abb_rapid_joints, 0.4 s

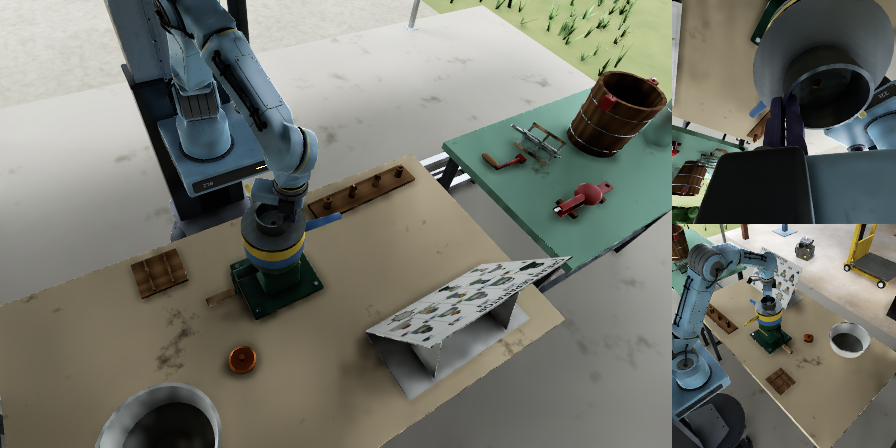R joints 9 26 20 96 -29 70 32, 564 41 290, 0 0 -100, -62 -78 0, 2. Torso joints 455. Base. Camera 1032 -191 973, -48 36 -80, 50 86 9
MoveAbsJ [9.3,26.4,19.5,95.7,-29.3,70.0,32.5], vmax, fine, tool0;
g_MoveTo 2.5;
Set_torso [454.8];
Set_base [0.0,0.0,0.0];

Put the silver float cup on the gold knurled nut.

MoveAbsJ [10.4,27.1,21.4,95.9,-30.5,69.6,33.9], vmax, fine, tool0;
g_MoveTo 0.0;
